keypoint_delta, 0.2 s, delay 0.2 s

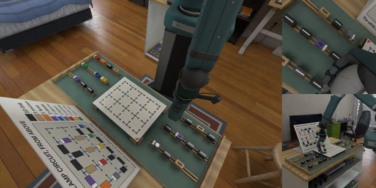R 195 505 261, 42 80 43, -56 60 -57, 29, tips 25 8 125, 21 50 119, 4 55 119. Base. Camera 599, 4 83 56, 100 -5 0

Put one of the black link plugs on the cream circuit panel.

R500500500483518483517483517t539588453i502530486m501529492 B500500500
